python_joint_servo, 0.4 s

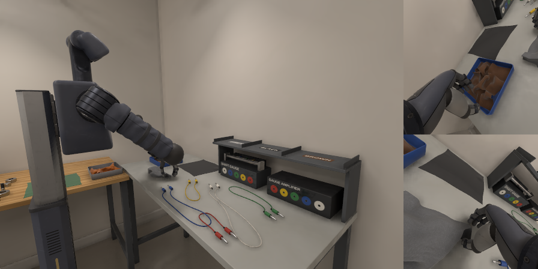R joints 51 8 -90 98 15 -99 101, 443 49 27, 0 0 -100, 97 -24 0, 40, tips 15 19 125, 21 74 125, 4 75 126, -12 75 122, -28 77 109. L joints 40 81 -52 96 95 -45 -22, 506 433 144, 0 0 -100, -87 49 0, 40, tips 15 -19 125, 21 -74 126, 4 -75 125, -12 -75 122, -28 -77 109. Torso joints 780. Base. Camera -33 -955 432, 58 80 -15, 81 -59 -2
right.servo_j([0.883, 0.136, -1.566, 1.719, 0.254, -1.732, 1.763])
right.gripper.move(0.040)
right.move_thumb(0.015, 0.019, 0.125)
right.move_index(0.021, 0.074, 0.125)
right.move_middle(0.004, 0.075, 0.126)
right.move_ring(-0.012, 0.075, 0.122)
right.move_little(-0.028, 0.077, 0.109)
left.servo_j([0.703, 1.416, -0.906, 1.684, 1.660, -0.779, -0.383])
left.gripper.move(0.040)
left.move_thumb(0.015, -0.019, 0.125)
left.move_index(0.021, -0.074, 0.126)
left.move_middle(0.004, -0.075, 0.125)
left.move_ring(-0.012, -0.075, 0.122)
left.move_little(-0.028, -0.077, 0.109)
torso.move(0.780)
base.move(0.000, 0.000, 0.000)

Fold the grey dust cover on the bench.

right.servo_j([0.878, 0.130, -1.593, 1.680, 0.250, -1.694, 1.781])
right.move_thumb(0.015, 0.019, 0.124)
right.move_middle(0.004, 0.074, 0.126)
left.servo_j([0.704, 1.414, -0.906, 1.681, 1.660, -0.779, -0.384])
left.move_middle(0.004, -0.074, 0.125)
